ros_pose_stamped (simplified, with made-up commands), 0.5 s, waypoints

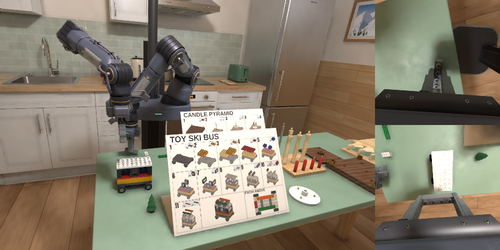R 548 -40 967, 0 0 -100, 96 29 0, 63. L 312 -60 794, 0 0 -100, -100 3 0, 14. Base. Camera 1308 158 1298, -94 5 -34, 3 100 6
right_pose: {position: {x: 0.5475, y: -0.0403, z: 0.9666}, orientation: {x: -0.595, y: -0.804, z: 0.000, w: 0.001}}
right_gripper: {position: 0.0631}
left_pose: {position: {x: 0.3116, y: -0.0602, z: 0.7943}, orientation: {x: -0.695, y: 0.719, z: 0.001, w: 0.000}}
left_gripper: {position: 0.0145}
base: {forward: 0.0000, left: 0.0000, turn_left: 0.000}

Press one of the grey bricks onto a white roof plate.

right_pose: {position: {x: 0.5474, y: -0.0403, z: 0.9667}, orientation: {x: -0.595, y: -0.804, z: 0.000, w: 0.001}}
right_gripper: {position: 0.0532}
left_pose: {position: {x: 0.3124, y: -0.0615, z: 0.8068}, orientation: {x: -0.695, y: 0.719, z: 0.000, w: 0.000}}
left_gripper: {position: 0.0000}
base: {forward: -0.0001, left: -0.0001, turn_left: -0.001}
